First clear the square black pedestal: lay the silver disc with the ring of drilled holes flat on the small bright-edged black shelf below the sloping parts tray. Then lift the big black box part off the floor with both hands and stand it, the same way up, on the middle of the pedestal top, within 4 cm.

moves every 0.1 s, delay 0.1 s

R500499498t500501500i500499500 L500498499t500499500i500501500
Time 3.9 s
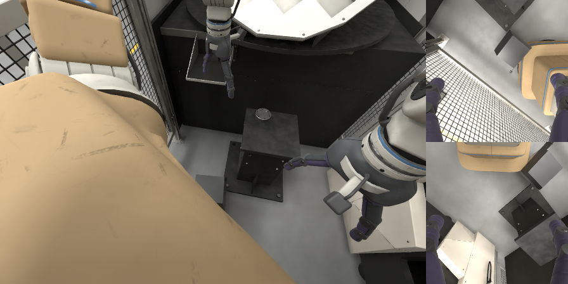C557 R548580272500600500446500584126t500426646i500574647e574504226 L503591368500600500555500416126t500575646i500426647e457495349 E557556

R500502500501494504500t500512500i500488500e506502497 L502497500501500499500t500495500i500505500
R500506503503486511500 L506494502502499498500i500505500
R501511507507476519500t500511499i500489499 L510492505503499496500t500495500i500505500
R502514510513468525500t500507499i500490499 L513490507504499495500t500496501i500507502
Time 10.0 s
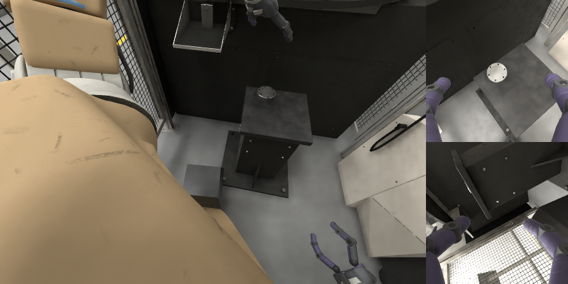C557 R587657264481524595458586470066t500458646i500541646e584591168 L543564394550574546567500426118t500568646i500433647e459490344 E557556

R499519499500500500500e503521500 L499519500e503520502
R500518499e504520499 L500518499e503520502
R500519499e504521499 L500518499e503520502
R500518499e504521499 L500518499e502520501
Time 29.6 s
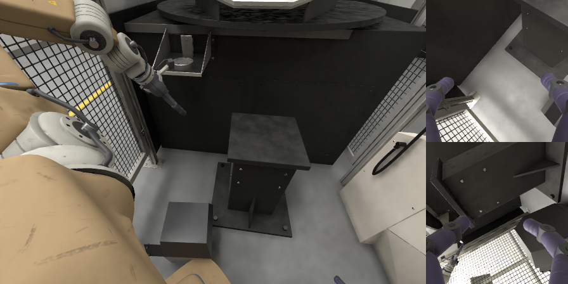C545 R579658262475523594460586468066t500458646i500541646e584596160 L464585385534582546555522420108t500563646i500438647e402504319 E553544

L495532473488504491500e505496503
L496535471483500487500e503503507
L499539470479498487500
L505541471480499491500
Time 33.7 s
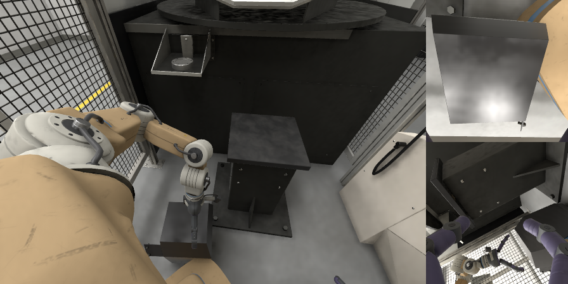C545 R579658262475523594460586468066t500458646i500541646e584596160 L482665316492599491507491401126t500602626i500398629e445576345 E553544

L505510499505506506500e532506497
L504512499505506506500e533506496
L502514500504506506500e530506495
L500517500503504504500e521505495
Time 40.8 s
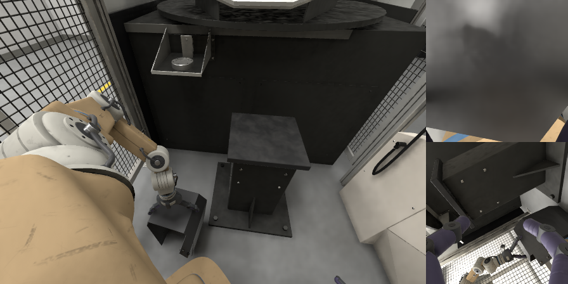C545 R579658262475523594460586468066t500458646i500541646e584596160 L459680328500600496600500506126t500597631i500402632e424567343 E553544

Lt500504496
Lt500501499
L499492499500498500500t500501499
L499484498
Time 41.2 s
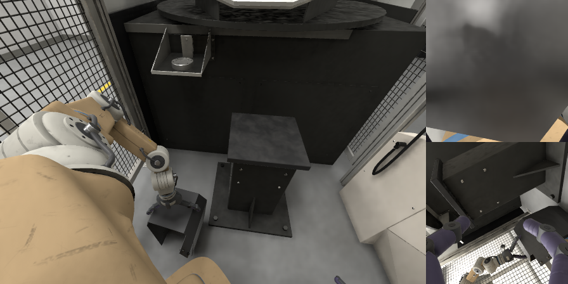C545 R579658262475523594460586468066t500458646i500541646e584596160 L459679327500600496600500506126t500601627i500398629e424567343 E553544

L499477505499500500500
L499474517498504500500
L499479531495508500500
L499488542493511501500
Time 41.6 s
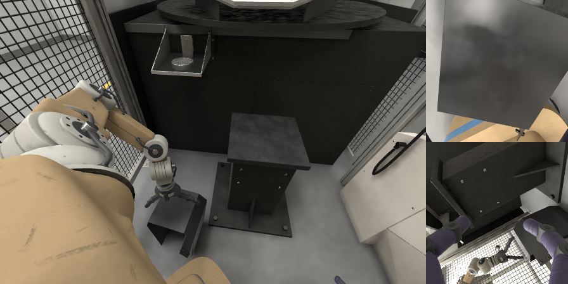C545 R579658262475523594460586468066t500458646i500541646e584596160 L458670332500600494600500503126t500601626i500398629e421561344 E553544

L499493549492512501500
L500495551492512501500
L500495546493511501500
L500495543494511501500
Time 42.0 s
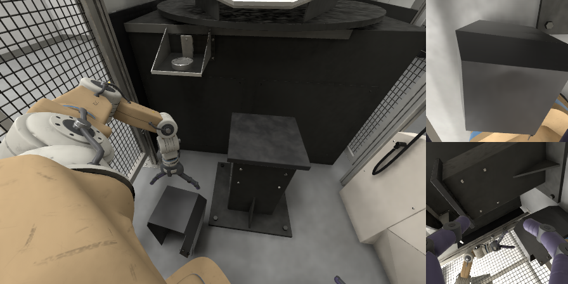C545 R579658262475523594460586468066t500458646i500541646e584596160 L458668353497598483599500486126t500601626i500398629e425559346 E553544

L500496533496509501500
L500496524497507501500
L500497514
hold
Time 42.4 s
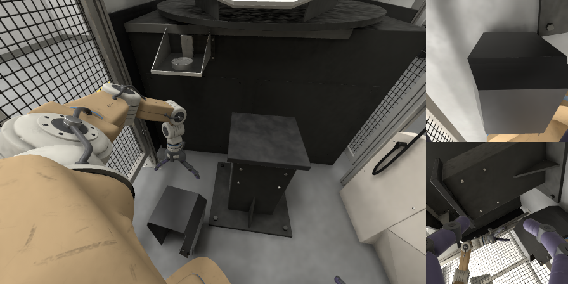C545 R579658262475524594460586468066t500458646i500541646e584596160 L458667366495597476597499474126t500601626i500398629e437564349 E553544

hold
hold
hold
R499501499 L499501499
R499508499e499509501 L498507499e503509501
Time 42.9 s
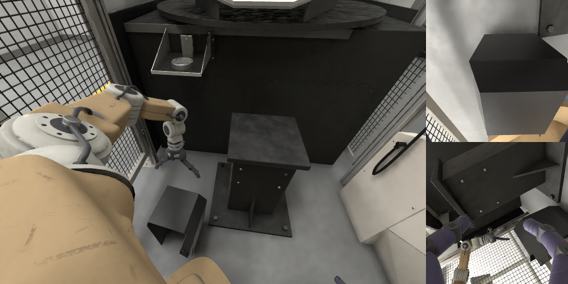C545 R579658262475523594460586468066t500458646i500541646e584596160 L458667366494597477597500474126t500601626i500398629e438564349 E553544

R498516499e501518500 L499514498e502517502
R498522499e501524500 L499520498499500501500e502523502
R500525499e500525502 L499524499e504526502
R500525499500500501500e500525502 L499525499e503526502
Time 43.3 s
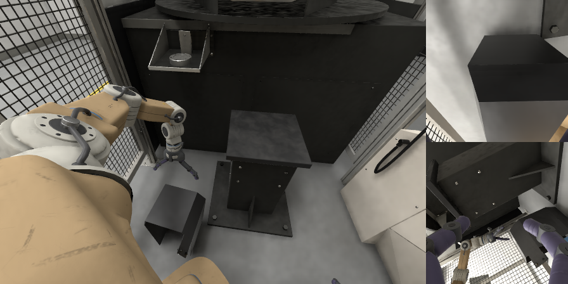C545 R576659261475524594460586468066t500458646i500541646e582597159 L456667365493597476597501474126t500601626i500398629e437564348 E553544

R500520500e502522500 L500520499e500522502
R499519499e503522500 L500519499e499521502
R500519499e503522499 L499519499e499522502
R500519500e503522499 L500519500e499522502
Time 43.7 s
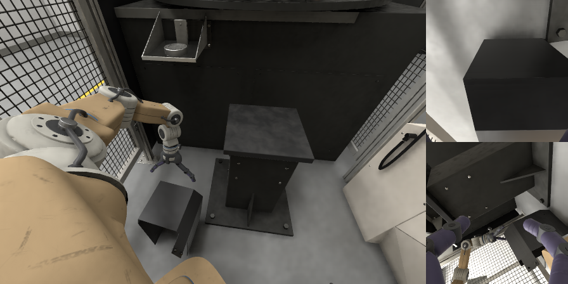C545 R573660258475524594460586468066t500458646i500541646e580597156 L453668363493597476597501474126t500601626i500398629e434564347 E553544

R500520500e502523500 L500519500e500522502
R500519500e502522499 L501518500e499521502
R501517500e503521498 L500517500e498520502
R502512500501500499500e505520496 L501513500501500499500e496518502
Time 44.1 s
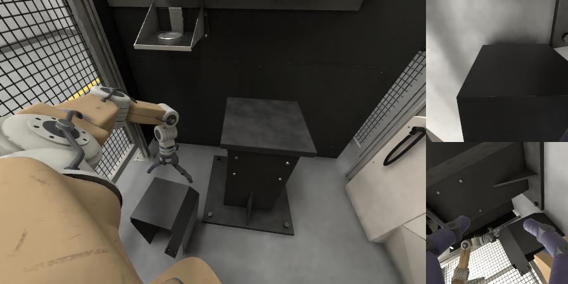C545 R570659256475524594460586468066t500458646i500541646e578597153 L450667360493597476597501474126t500601626i500398629e430564346 E553544

R502505501e504513497 L502506500e496512501
hold
R500498500 L500498500
hold
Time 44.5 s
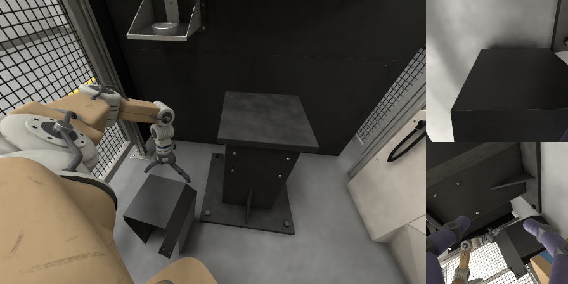C545 R569655255475523594461586468066t500458646i500541646e577596150 L448664359493597477597500474126t500601626i500398629e426561344 E553544

hold
hold
L500498496500501500500t500488510i500513508
L500497492
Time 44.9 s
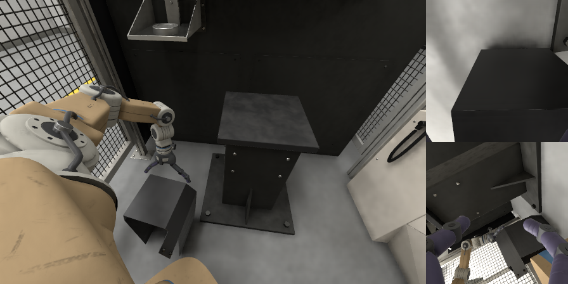C545 R569656255475523594460586468066t500458646i500541646e577596150 L448665359493597476597500474126t500601627i500399629e426562344 E553544

L499497491t500488509i500513508
L499497491500501500500t500488509i500511507
L498498491t500489508i500512508
L497498491500499499500t500490507i500511507
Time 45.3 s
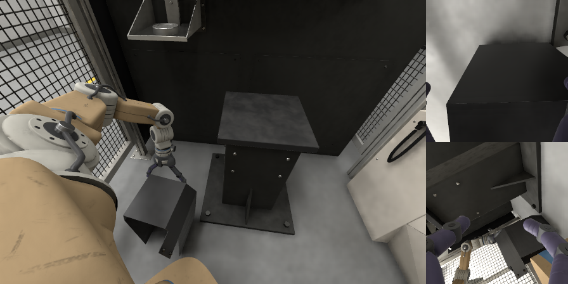C545 R569656255475523594460586468066t500458646i500541646e577596150 L448664356493597477596500472126t500585640i500414639e424561344 E553544

L495498490500496499500t500489505i500511506
L493498489500494500500t500490503i500511504
L491498488500493500500t500492501i500511502
L489499484500492500500t500494501i500514501
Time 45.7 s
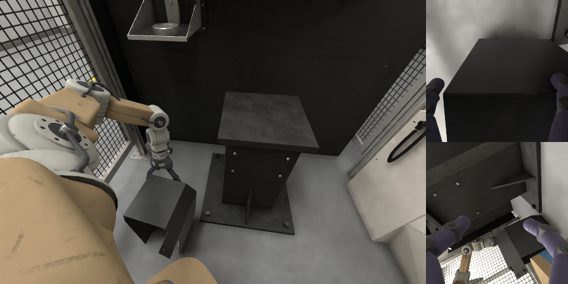C545 R569656255475523594460586468066t500458646i500541646e577596150 L446664352495597477598500479126t500574645i500428646e420558343 E553544

L487499482500491500500t500494501i500512500
L489498482499491500500t500489501i500498500
L489498481499491500500t500488501
L490499481499491500500t500489500i500495500
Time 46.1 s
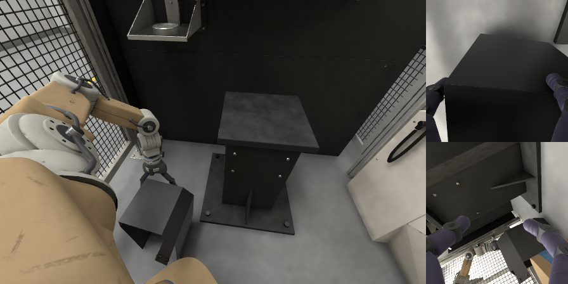C545 R569656255475523594460586468066t500458646i500541646e577596150 L442664345499597476600500493116t500567646i500435647e415554342 E553544

L490499480500491500500t500490500
L492499481500491500500t500492500
L493499482499492500500t500491501
L494498484499493500500
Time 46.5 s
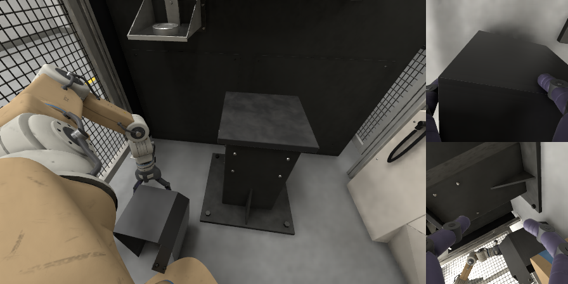C545 R569656255475523594460586468066t500458646i500541646e577596150 L439664338502597477600500507112t500558645i500430646e411550340 E553544

L495498486500495500500
L495499490500495500500t500495500
L490500500499492499500
L482500511500487498500t500495500
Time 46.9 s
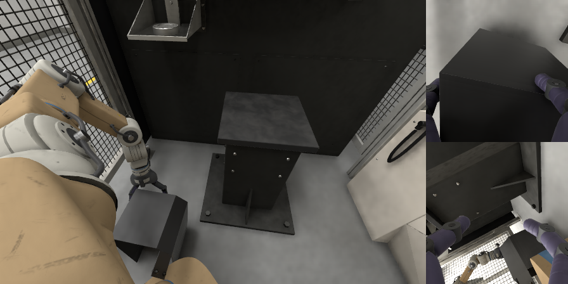C545 R569656255475523594460586468066t500458646i500541646e577596150 L436664334504597476599500517108t500555646i500430646e409547339 E553544

L472501515501479497500t500502501i500512503
L465502510501473496500t500487501i500535503
L461502503501469495500t500504500i500504500
L463503495501469495500t500497499i500505498
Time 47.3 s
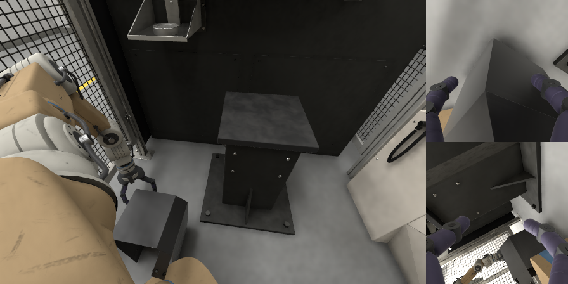C545 R569656255475523594460586468066t500458646i500541646e577596150 L424665339516597480588495548080t500547647i500450649e407543338 E553544

L467504488501468495500t500501499i500502497
L472504482501467495500t500495499i500506498
L481505477502467495500t500494500i500510499
L491506471502467495500t500488500i500519499
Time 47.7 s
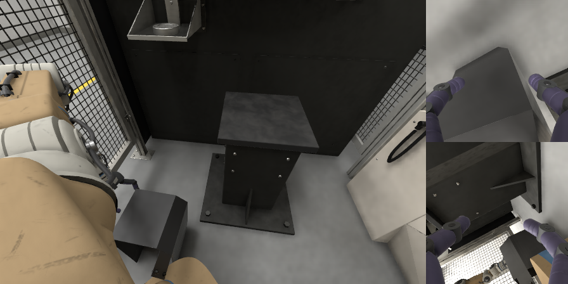C545 R569656255475523594460586468066t500458646i500541646e577596150 L411668334529595492555490583078t500547646i500452647e405545337 E553544

L501508467501468495500t500500501i500504500
L508509462501468495500t500502500
L513510461501469495500t500503500
L515509465501473496500i500498500
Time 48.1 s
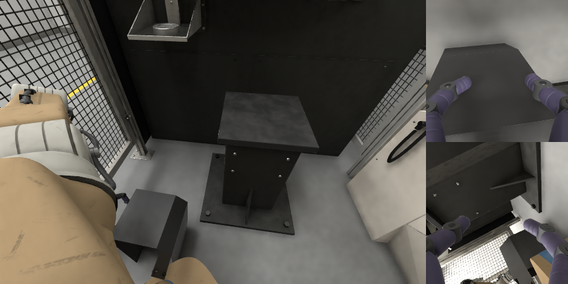C545 R569656255475523594460586468066t500458646i500541646e578596151 L413671320536593508511487599068t500544646i500459647e403555333 E553544

L513508472501480497500
L511506480501487498500i500499500
L508503490
hold
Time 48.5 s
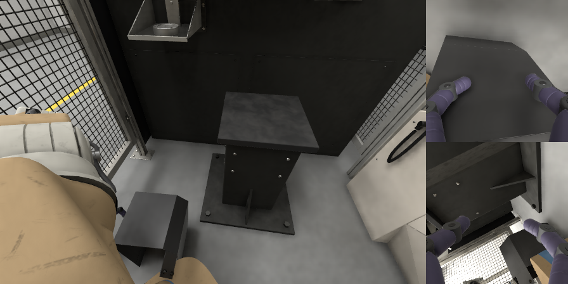C545 R569656255475523594460586468066t500458646i500541646e578596151 L417675310535592518484486598067t500543646i500460646e400566326 E553544

L502499499500500499500i500497501
hold
hold
L509501501500501500500
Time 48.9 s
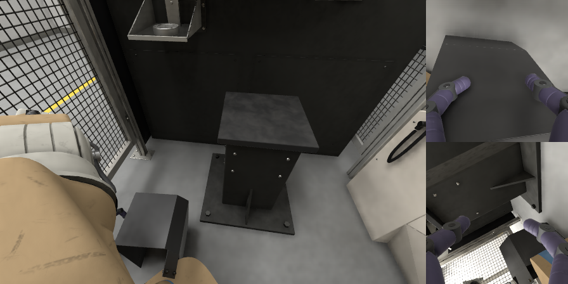C545 R569656255475523594460586468066t500458646i500541646e578596151 L418675309536591519484487598068t500543646i500459647e400567326 E553544

L517502502500503500500i500497500e507502506
L522502503501503499500
L522502503501503499500
L522502503500503500500
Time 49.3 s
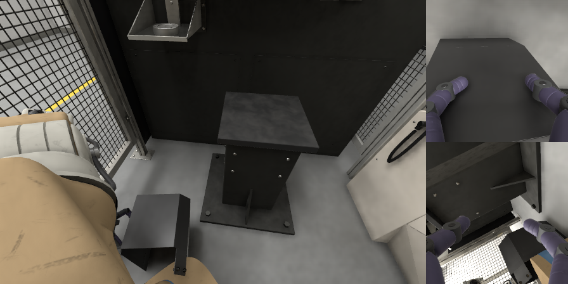C545 R569656255475523594460586468066t500458646i500541646e578596151 L424676310536591518487486598071t500543646i500456647e402567327 E553544

L522502503500503500500i500502500
L521501503500503499500
L518501502500503499500i500503500
L512500501
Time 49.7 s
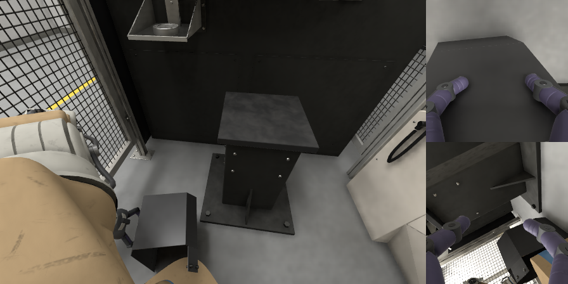C545 R569656255475523594460586468066t500458646i500541646e577596151 L432677311537591516491486599070t500543646i500457647e404567329 E553544

hold
Lt500499500
Li500502500
L502499501500502500500
L506499504500503500500t500498500
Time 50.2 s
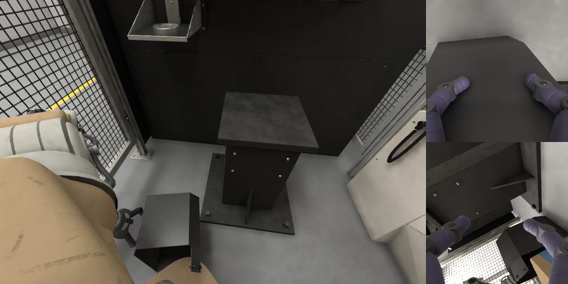C545 R569656255475523594460586468066t500458646i500541646e577596151 L434677311537591516491486599069t500543646i500458647e404568329 E553544

L510499506500505500500t500498499
L515499509500507499500i500500499
L518499510500509499500
L521498511500511500500t500499500i500499500
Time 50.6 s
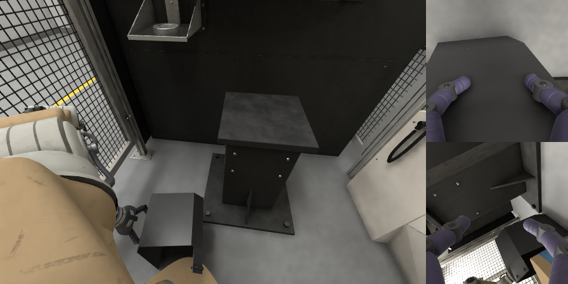C545 R569656255475523594460586468066t500458646i500541646e577596151 L437678314538591513498486599067t500542645i500459646e405566331 E553544

L524498511500512500500
L526498510500512500500
L529498509500511500500
L531498505500510500500t500500501
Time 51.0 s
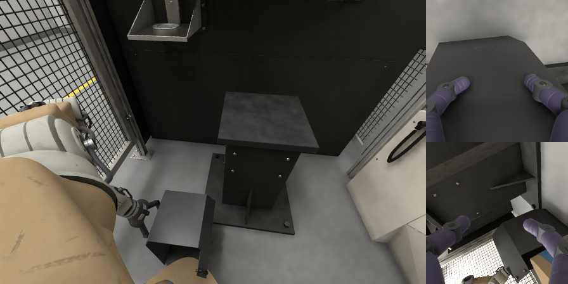C545 R569656255475523594460586468066t500458646i500541646e577596151 L447677318540592508513486598068t500542645i500458646e408563334 E553544

L533498502500509499500
L532498498500507499500
L530498496500506500500
L528498496500505500500
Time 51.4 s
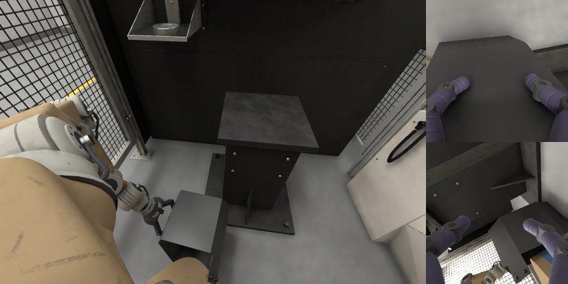C545 R569656255475523594460586468066t500458646i500541646e577596151 L460678318540591504523486596068t500543646i500458646e411564336 E553544

L525498497500505500500
L519498497500504500500
L515498497500503500500
L508498498
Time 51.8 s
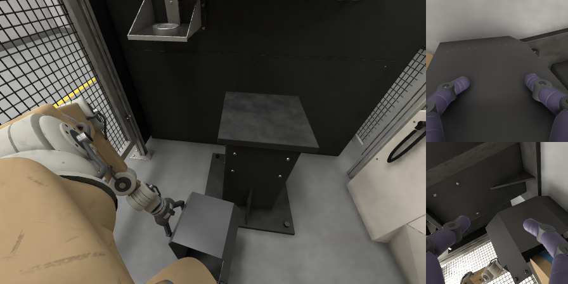C545 R569656255475523594460586468066t500458646i500541646e577596151 L469677317540591502528486595068t500543646i500458646e414567336 E553544

L503498499500502499500
hold
L501498500
L502498500t500499499
L506497499
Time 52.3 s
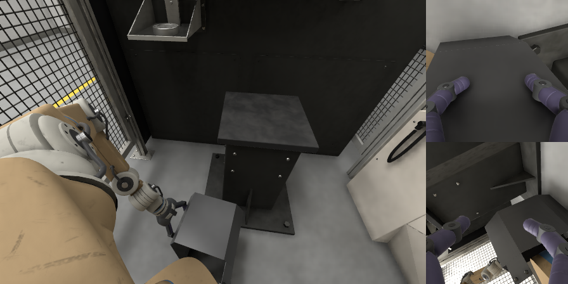C545 R569656255475523594460586468066t500458646i500541646e577596151 L470677316541591501529486595068t500543646i500458646e414568337 E553544

L512497499501503500500
L519497498500505500500
L525498497500506500500
L528498497500506500500e518509505
